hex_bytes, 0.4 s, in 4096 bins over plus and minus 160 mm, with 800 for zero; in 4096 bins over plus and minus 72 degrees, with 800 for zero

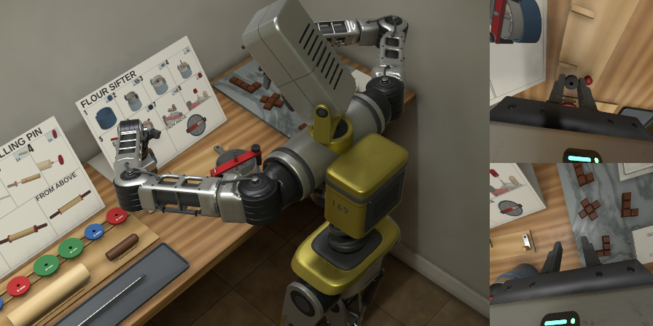R 9 1284 1618, -22 94 26, 76 0 65, 36. L -370 1421 1345, 0 100 1, 68 1 -74, 24. Base. Camera 1475, -4 71 71, 100 6 0

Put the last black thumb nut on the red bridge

800800800800800800AB49F9A8655E8007F465FDEB800800800
